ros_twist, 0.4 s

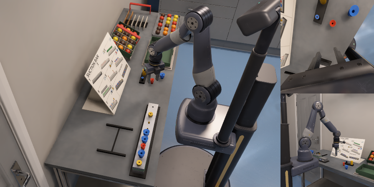R 356 -164 115, 0 1 -100, -77 -64 -1, 45. Base. Camera 204 1053 1213, 13 -70 -71, -97 -22 5

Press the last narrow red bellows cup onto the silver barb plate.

twist: {linear: {x: 0.021, y: -0.197, z: -0.081}, angular: {x: 0.00, y: 0.00, z: 0.23}}
gripper: {position: 0.045}
cmd_vel: {linear: {x: 0.000, y: 0.000}, angular: {z: 0.000}}
